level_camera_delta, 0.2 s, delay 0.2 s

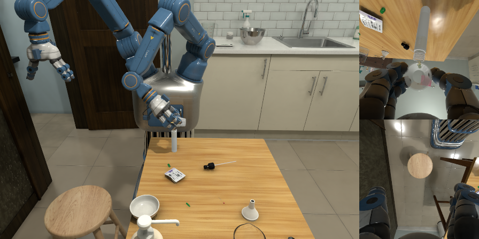R -475 274 846, 0 100 0, 100 0 -3, 115, tips 0 -72 116, 15 70 117, -15 70 117. L -15 438 802, 74 62 -26, 20 17 96, 32, tips 0 28 116, 15 -27 117, -16 -26 117. Camera 579, 0 48 88, 100 0 0

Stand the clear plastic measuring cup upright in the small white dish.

R500500500 L500500499499500498485t500497499i500503499m500502499
